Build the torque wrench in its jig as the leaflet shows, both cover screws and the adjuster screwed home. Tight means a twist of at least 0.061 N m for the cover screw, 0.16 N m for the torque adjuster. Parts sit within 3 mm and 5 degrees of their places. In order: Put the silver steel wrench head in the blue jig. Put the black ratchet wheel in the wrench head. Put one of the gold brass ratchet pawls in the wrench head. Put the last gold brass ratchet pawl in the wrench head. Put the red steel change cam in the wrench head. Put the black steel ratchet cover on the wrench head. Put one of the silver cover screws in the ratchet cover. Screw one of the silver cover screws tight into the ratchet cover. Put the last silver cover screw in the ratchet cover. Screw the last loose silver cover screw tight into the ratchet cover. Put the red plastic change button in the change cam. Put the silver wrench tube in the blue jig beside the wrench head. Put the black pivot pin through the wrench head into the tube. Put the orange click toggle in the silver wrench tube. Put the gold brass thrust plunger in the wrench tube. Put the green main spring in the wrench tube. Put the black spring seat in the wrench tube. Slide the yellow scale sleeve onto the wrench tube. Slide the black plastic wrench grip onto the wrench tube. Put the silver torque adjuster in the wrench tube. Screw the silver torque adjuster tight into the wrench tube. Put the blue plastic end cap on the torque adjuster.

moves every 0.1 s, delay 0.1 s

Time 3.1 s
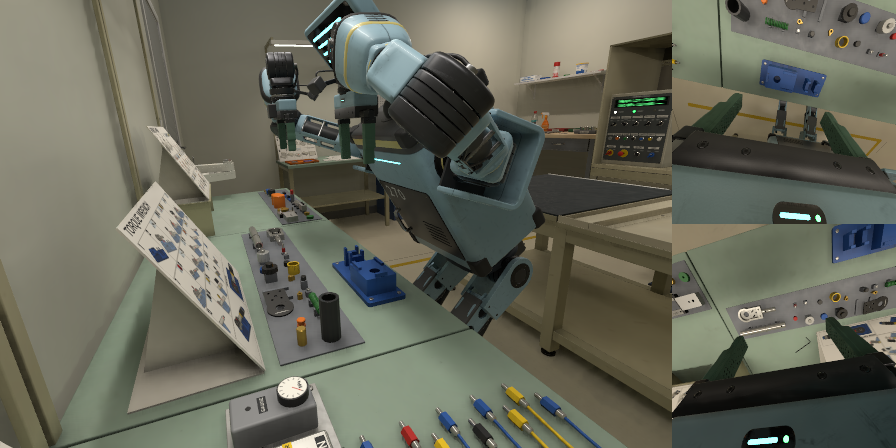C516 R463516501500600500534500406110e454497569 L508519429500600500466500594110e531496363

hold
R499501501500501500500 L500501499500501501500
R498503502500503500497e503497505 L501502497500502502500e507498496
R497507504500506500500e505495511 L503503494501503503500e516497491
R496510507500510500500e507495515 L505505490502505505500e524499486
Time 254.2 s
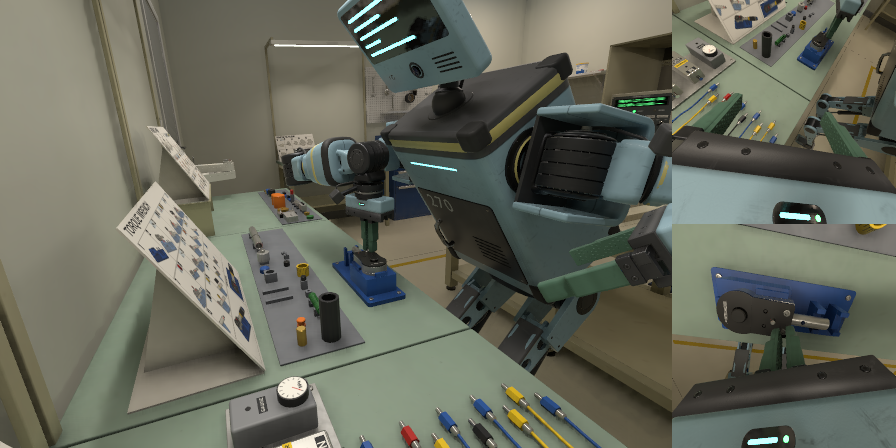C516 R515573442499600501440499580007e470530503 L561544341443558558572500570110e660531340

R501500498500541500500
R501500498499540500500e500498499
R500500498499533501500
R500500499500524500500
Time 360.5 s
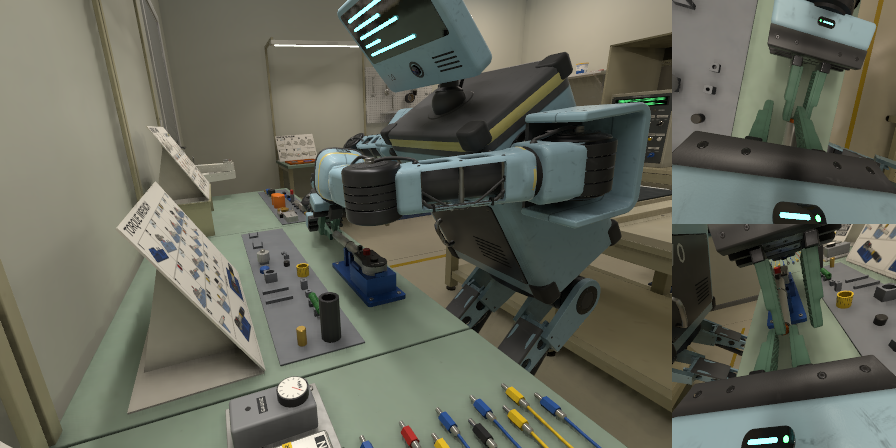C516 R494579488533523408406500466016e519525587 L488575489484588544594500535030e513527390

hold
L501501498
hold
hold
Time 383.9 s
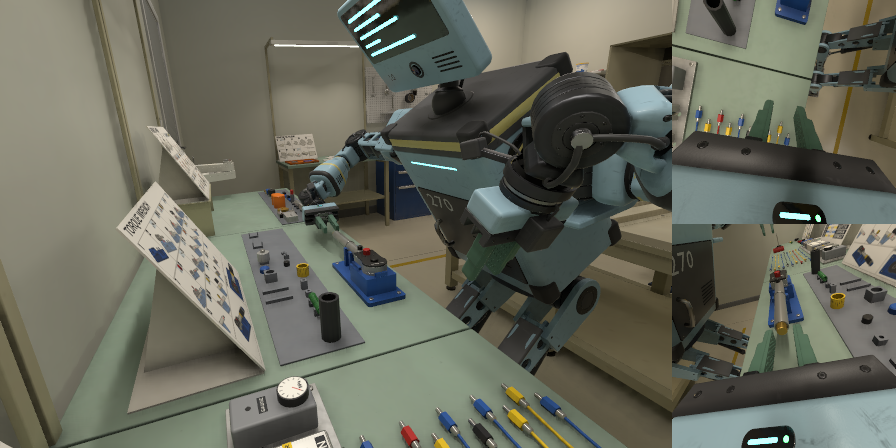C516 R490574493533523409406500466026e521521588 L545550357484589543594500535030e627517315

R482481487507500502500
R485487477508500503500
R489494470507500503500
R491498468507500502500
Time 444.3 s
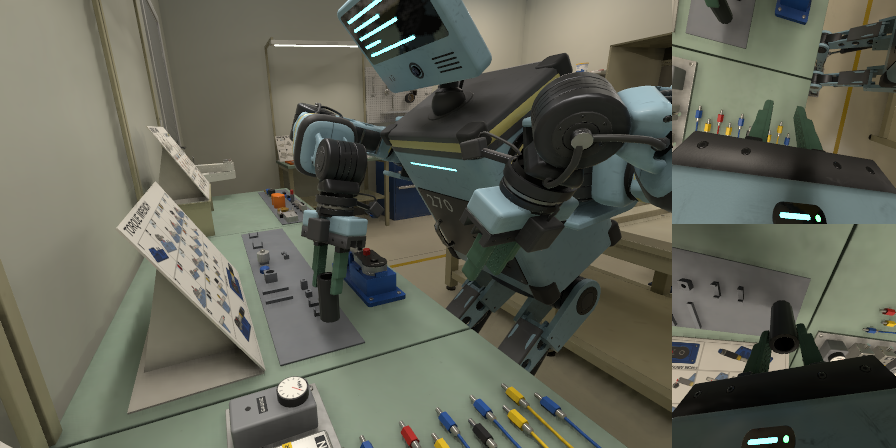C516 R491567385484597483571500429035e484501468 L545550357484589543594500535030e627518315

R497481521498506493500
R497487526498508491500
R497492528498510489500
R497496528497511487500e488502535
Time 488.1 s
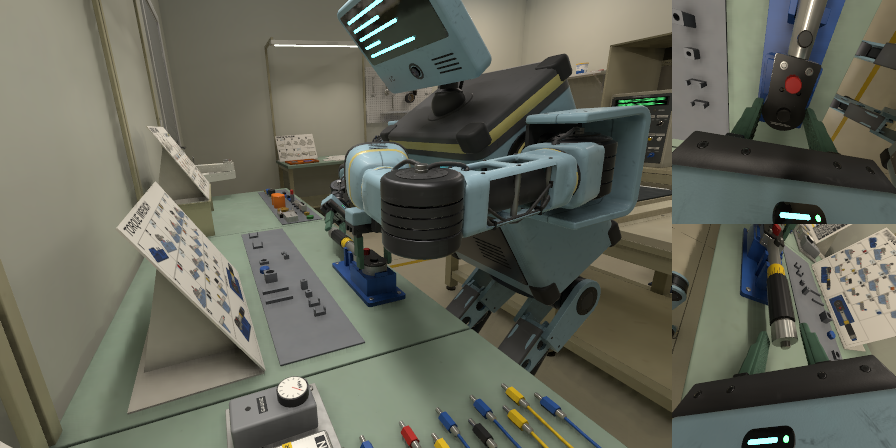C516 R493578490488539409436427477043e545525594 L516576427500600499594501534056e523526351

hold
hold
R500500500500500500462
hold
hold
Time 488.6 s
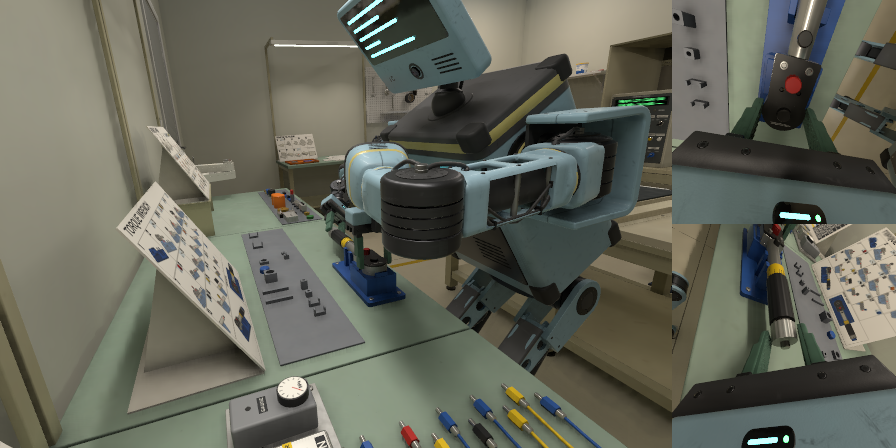C516 R493578490488539409436427477033e545525594 L516576427500600499594501534056e523526351

hold
R501500500501500498500
R501500500502500495500
R501500500503500490500
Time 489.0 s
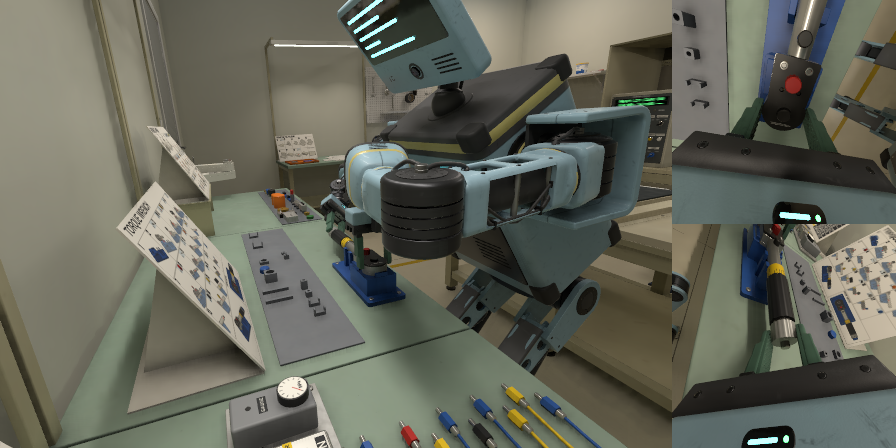C516 R493578490489540409434429476033e545525594 L516576427500600499594500534056e523526351

R501501500505499486500
R501501500505499483500
R501500500506500482500
R501500500506500483500
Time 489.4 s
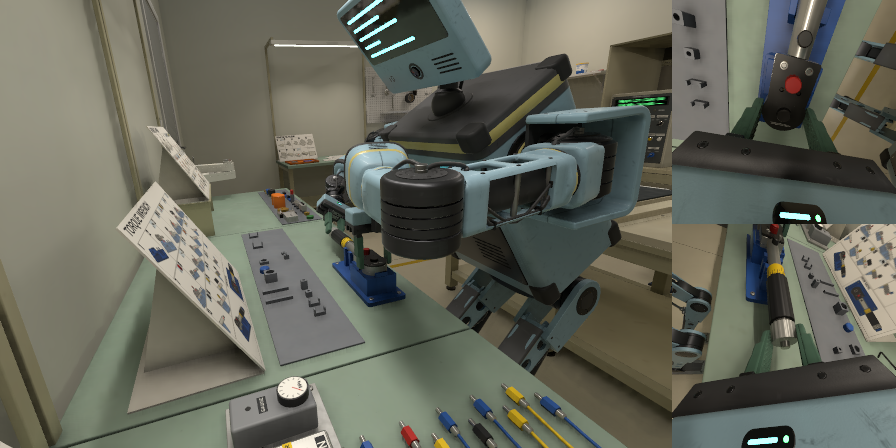C516 R493578491499548412420447471033e540521593 L516576427500600499594500534056e523526351

R500500500505500483500
R500500500505499482500
R500500499506500483500
R501500499506500483500
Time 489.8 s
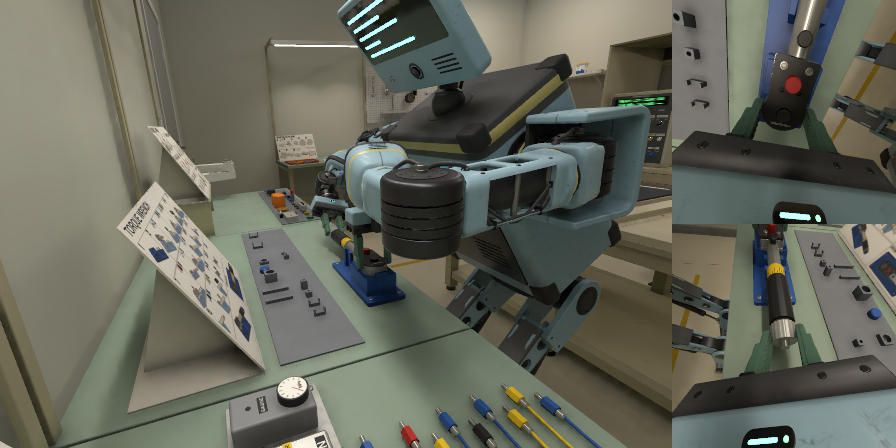C516 R493579491513555418410473467033e533521592 L516576427500600499594500534056e523526351

R501499499505500483500
R501500499505500483500
R501500500505500482500
R501500500506500482500
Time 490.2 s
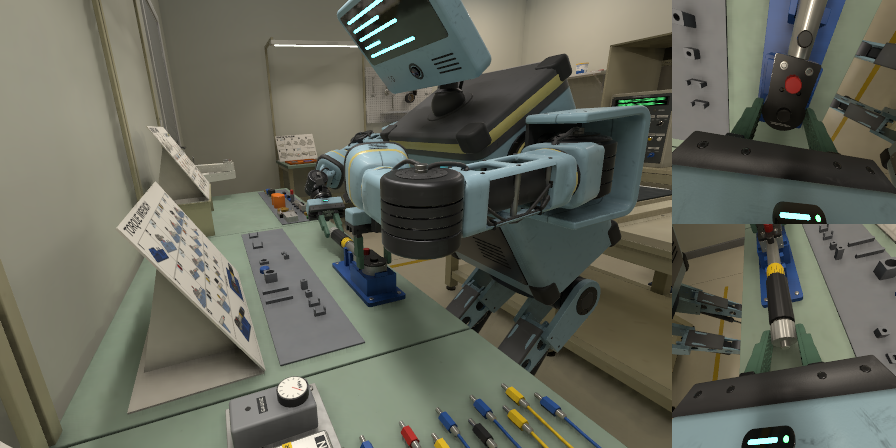C516 R493579491528557423406500466033e525522590 L516576427500600499594500534056e523526351

R500500499506500483500
R500500499505501483500
R501500500505501483500
R501500500506500483500
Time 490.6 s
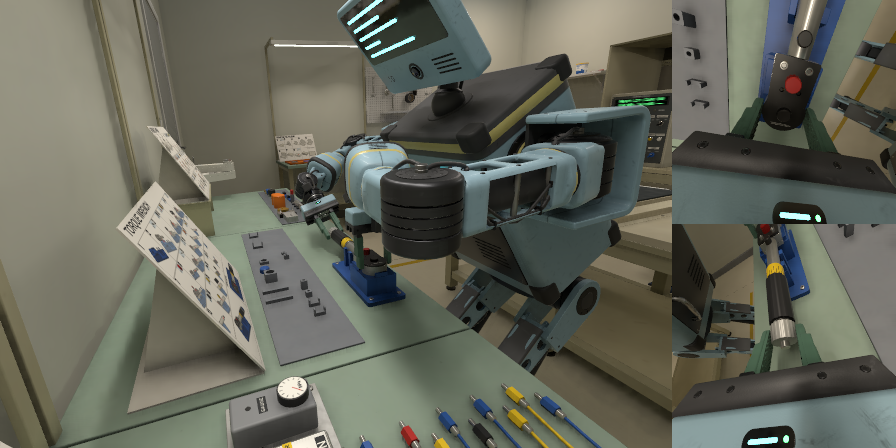C516 R494579491543555429410528467032e518524587 L516576427500600499594500534056e523526351

R500500500506500483500e483502492
R500500499506501483500e483501491
R500500499506501483500
R501501499505501482500
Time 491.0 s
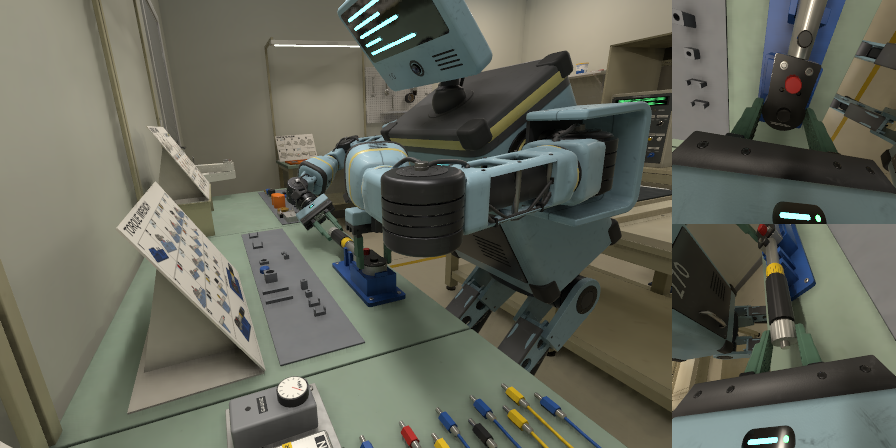C516 R494578491557548434421554471032e511526583 L516576427500600499594500534056e524525351

R501500499505501483500
R500500499505501485500
R500501499504501488500
R500501499503501493515
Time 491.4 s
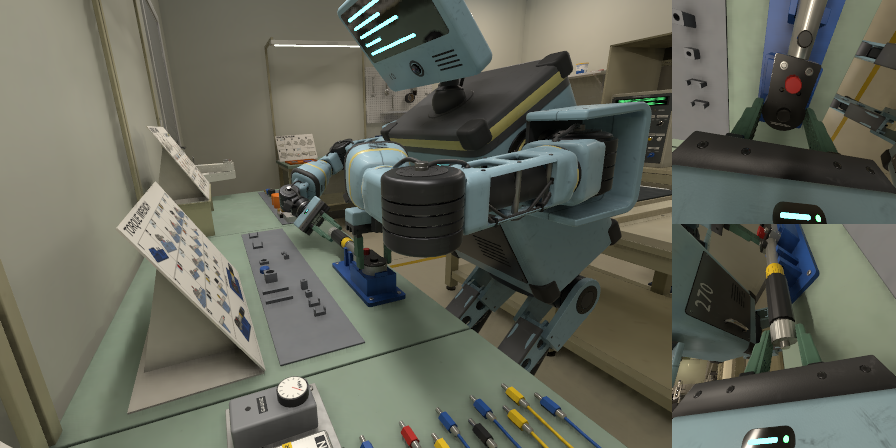C516 R494578491568538438437574476032e505528579 L516576427500600499594500534056e524525351

R500501499502501498510
hold
R500500500500500500500
R500500500499500502500
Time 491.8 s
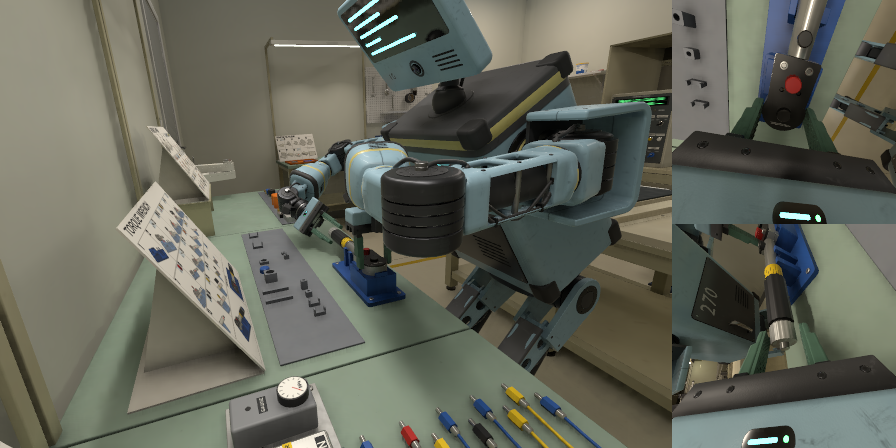C516 R494578490569537438440577478042e504529578 L516576427500600499594500534056e523525351

R500500500498500506500
R500500501497500510500
R499500500495500514500
R499500500494500517500
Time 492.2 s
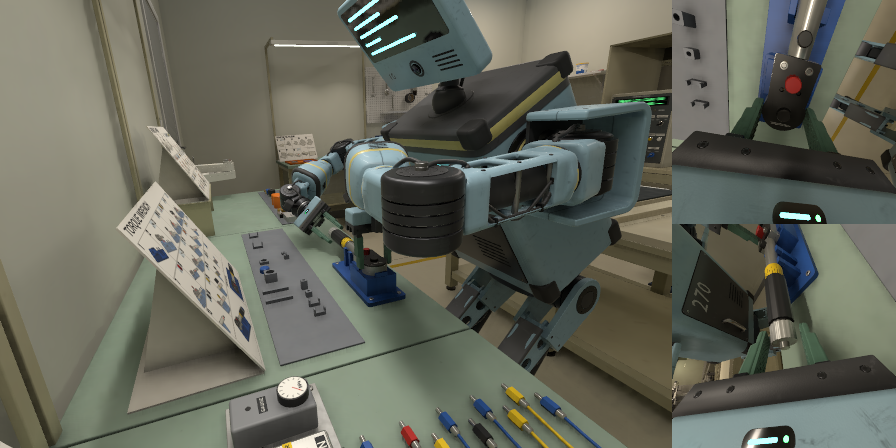C516 R494579491565542437432569475042e505528579 L516576427500600499594500534056e523525351

R499500500495500518500
R500500500495500517500
R500500500494500517500
R499500500494500517500
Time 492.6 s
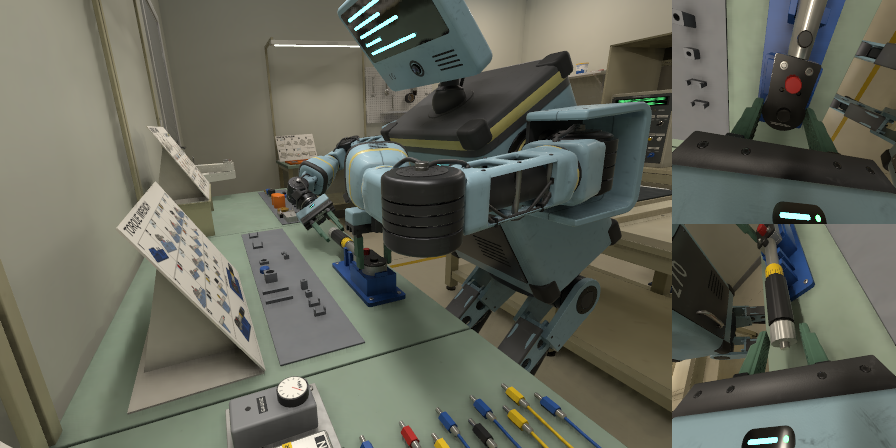C516 R494579490553551432416546469042e511526583 L516576427500600499594500534056e524525351

R499500500495500518500
R500500500495500517500
R500500500494500517500
R499500500494500517500e519497507
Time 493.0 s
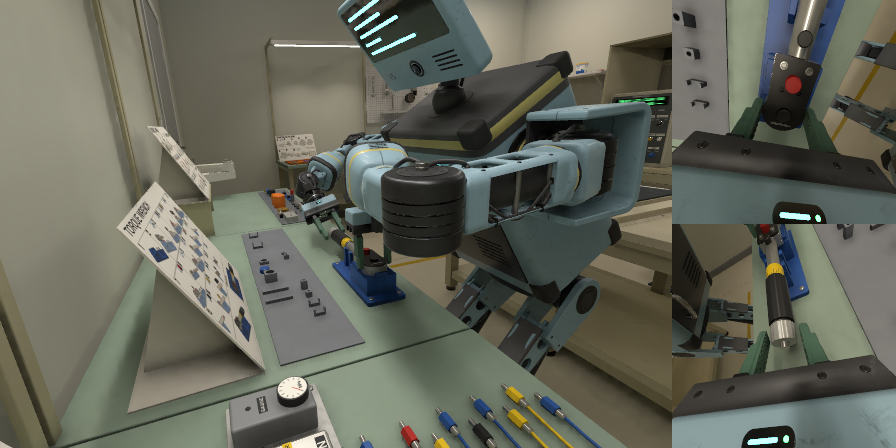C516 R493579490538556427408519466042e518523587 L516576427500600499594500534056e524525351

R499500500494501517500e519499507 Le500502500
R500499500494500517500
R500499500495500518500
R500501500495500517500
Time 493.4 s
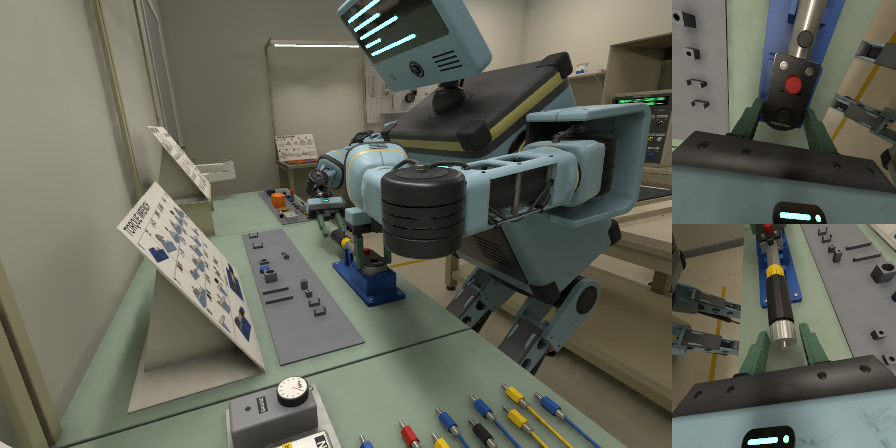C516 R493578490523557421407490466042e526522590 L516576427500600499594500534056e523526351

R500500500494500517500
R499500501494500517500
R499500500495500517500
R500500500495500517500
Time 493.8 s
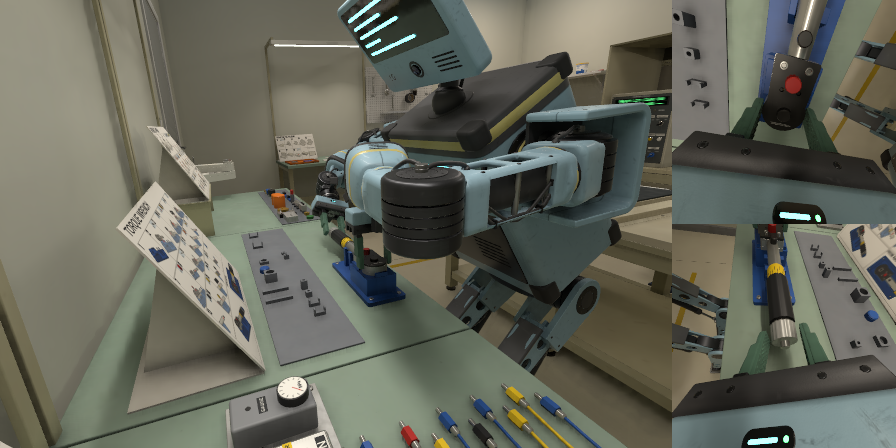C516 R493579491508553416413463468042e533521592 L516576427500600499594500534056e523526351

R500499500494500517500
R499499500494500517500
R500500500495500517500
R500500500495500515500
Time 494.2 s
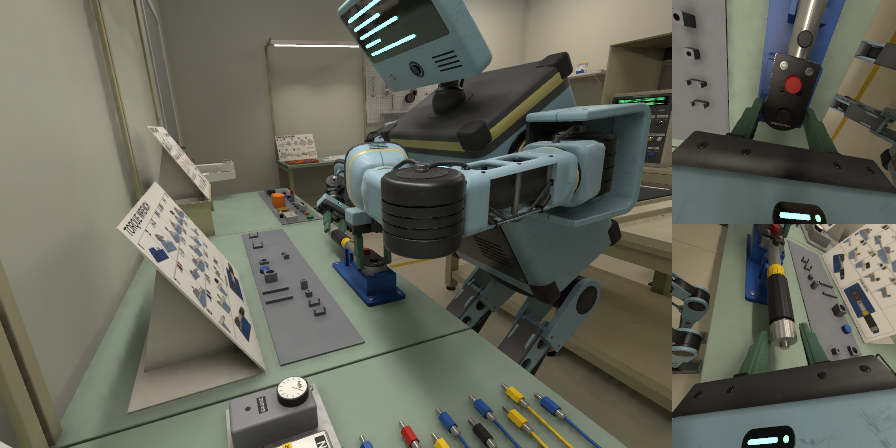C516 R493578490495545411426439473042e539521593 L516576427500600499594500534056e523526351

R500500500496500512500e513511501
R500500500498500508500
hold
hold
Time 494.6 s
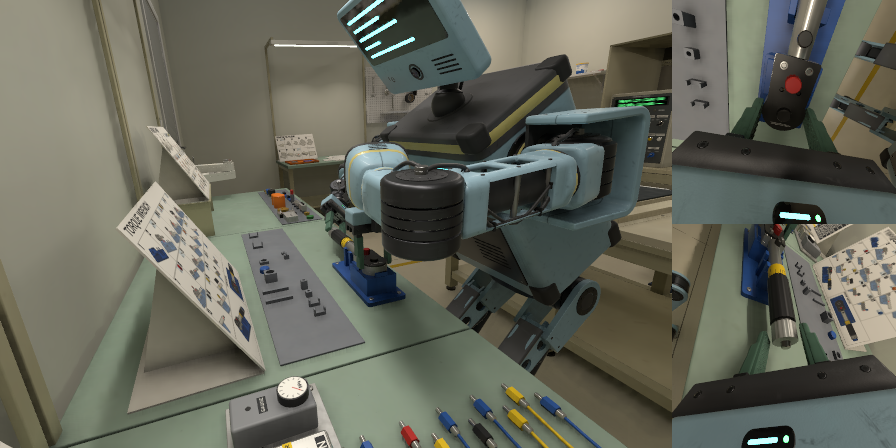C516 R493578490489539409436427476042e545525594 L516576427500600499594501534056e523526351

hold
R500500501500500500496
hold
R500500500
hold
